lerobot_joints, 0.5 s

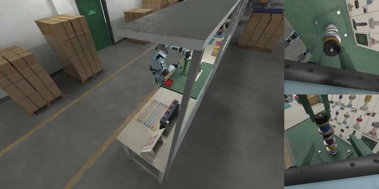R joints 69 61 -80 138 -3 -40 -110, 438 -111 1014, 74 60 -32, 63 -78 0, 88. L joints 101 3 -76 74 81 -102 107, 500 -34 1045, 0 0 -100, 61 -79 0, 38. Torso joints 478. Base. Camera 442 -2267 2272, -28 67 -69, 94 32 -7
{"right_j1.pos": 68.7, "right_j2.pos": 60.5, "right_j3.pos": -80.0, "right_j4.pos": 138.1, "right_j5.pos": -2.9, "right_j6.pos": -40.3, "right_j7.pos": -109.7, "right_grip.pos": 80, "left_j1.pos": 101.2, "left_j2.pos": 2.7, "left_j3.pos": -75.6, "left_j4.pos": 73.9, "left_j5.pos": 80.9, "left_j6.pos": -101.9, "left_j7.pos": 107.5, "left_grip.pos": 35, "t1.pos": 477.6, "forward.pos": 0.0, "left.pos": 0.0, "turn_left.pos": 0.0}

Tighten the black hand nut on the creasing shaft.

{"right_j1.pos": 68.8, "right_j2.pos": 60.5, "right_j3.pos": -80.0, "right_j4.pos": 138.0, "right_j5.pos": -2.8, "right_j6.pos": -40.2, "right_j7.pos": -109.7, "right_grip.pos": 80, "left_j1.pos": 101.3, "left_j2.pos": 2.9, "left_j3.pos": -76.2, "left_j4.pos": 74.0, "left_j5.pos": 81.0, "left_j6.pos": -101.0, "left_j7.pos": 74.3, "left_grip.pos": 29, "t1.pos": 477.5, "forward.pos": 0.1, "left.pos": -0.1, "turn_left.pos": 0.0}
